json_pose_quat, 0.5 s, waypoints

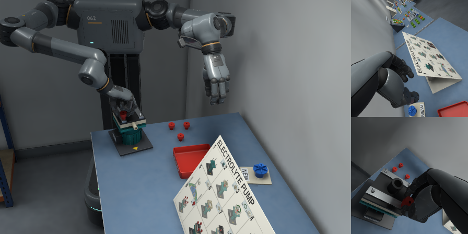R 479 85 180, -1 0 -100, -28 96 0, 18, tips 18 29 123, 25 63 124, 6 65 124, -13 42 57. L 654 399 367, -1 1 -100, -94 -34 0, 33, tips 16 -22 124, 26 -72 125, 6 -72 125, -13 -41 67. Base. Camera 1760 263 1066, -82 1 -58, 0 100 2
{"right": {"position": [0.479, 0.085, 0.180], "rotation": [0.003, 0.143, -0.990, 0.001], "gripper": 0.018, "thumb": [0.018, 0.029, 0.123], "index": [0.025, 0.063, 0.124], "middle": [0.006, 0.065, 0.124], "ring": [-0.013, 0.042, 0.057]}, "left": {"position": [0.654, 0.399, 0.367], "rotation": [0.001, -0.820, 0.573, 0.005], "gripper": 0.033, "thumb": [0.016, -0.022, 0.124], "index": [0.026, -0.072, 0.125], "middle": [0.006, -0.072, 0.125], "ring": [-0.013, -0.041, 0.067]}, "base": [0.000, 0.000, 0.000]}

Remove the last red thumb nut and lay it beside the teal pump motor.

{"right": {"position": [0.480, 0.085, 0.181], "rotation": [0.002, 0.647, -0.763, -0.002], "gripper": 0.003, "thumb": [0.018, 0.044, 0.119], "index": [0.024, 0.056, 0.122], "middle": [0.006, 0.058, 0.121], "ring": [-0.013, 0.041, 0.058]}, "left": {"position": [0.654, 0.400, 0.367], "rotation": [0.000, -0.820, 0.573, 0.005], "gripper": 0.034, "thumb": [0.017, -0.022, 0.124], "index": [0.025, -0.072, 0.125]}}
